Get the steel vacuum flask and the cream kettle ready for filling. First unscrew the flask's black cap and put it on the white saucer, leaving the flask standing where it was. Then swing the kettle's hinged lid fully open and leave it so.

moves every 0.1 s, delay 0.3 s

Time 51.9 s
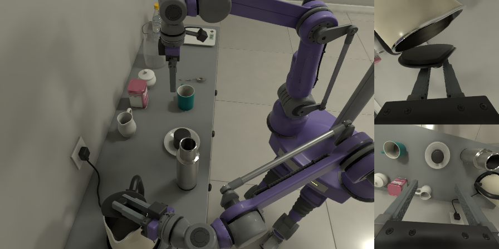C551 R492647411499600500500500400080e592603425 L459669319415525547447459426023e604635333

hold
hold
L500498501497499500500
L500497503494499501500
L501496503493500501500
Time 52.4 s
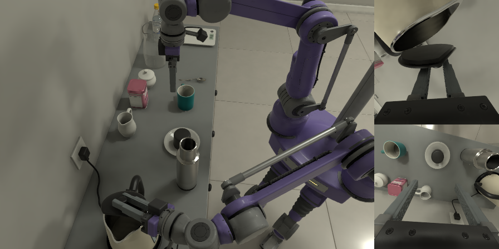C551 R492647411499600500500500400080e592603425 L459668320415526546447455428023e604633334

L501496503493500501500
L500496503493500501500
L500496504493500501500
L501497504493500501500
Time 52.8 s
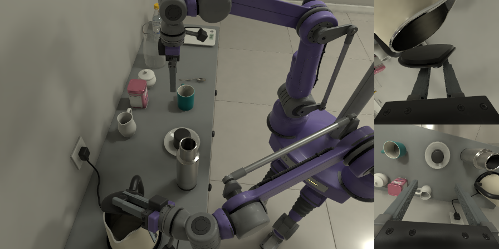C551 R492647411499600500500500400080e592603425 L459667321415529543448449432023e606631335

L501497504493500501500
L501497504493500501500
L500497505492500501500
L500498505492500501500
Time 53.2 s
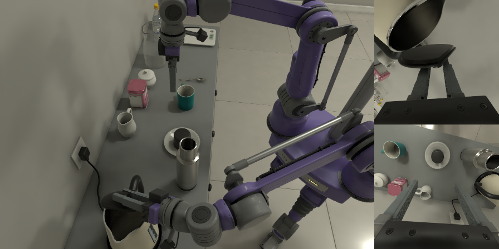C551 R491647411499600500500500400080e592603425 L459666323414533539448440439023e607628337

L501498505493500501500
L501498505493500501500
L500498505493500501500
L501499505493500501500
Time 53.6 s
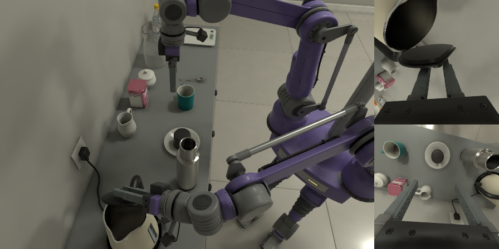C551 R492647411499600500500500400080e592603425 L459665325414537535449433446023e609626339

L501499505493500501500
L500500500500500500500
hold
hold
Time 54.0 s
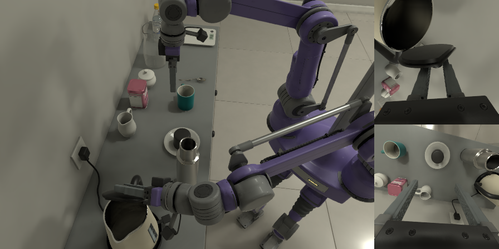C551 R492647411499600500500500400080e592603425 L459664326413539531450426454023e610624341

hold
hold
hold
L500500500500500500497
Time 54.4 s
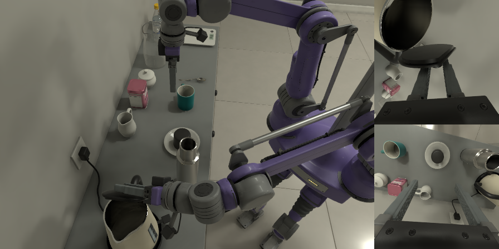C551 R491647411499600500500500400080e592603425 L459664326413539531450426454023e610624341

L500499501499500500497
L500499501498500500497
L500499502497500500500
L500499503495500501500
L501499504494500501500
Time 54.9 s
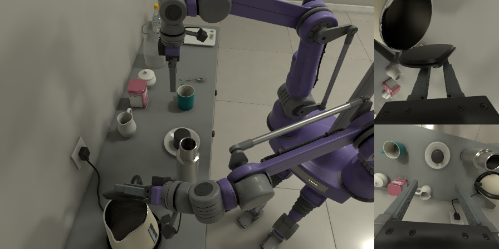C551 R492647411499600500500500400080e592603425 L459664327413539531450426455023e611624341

L501499505494500501500
L501499505494500501500
L501499505493500501500
L501500505493500501500
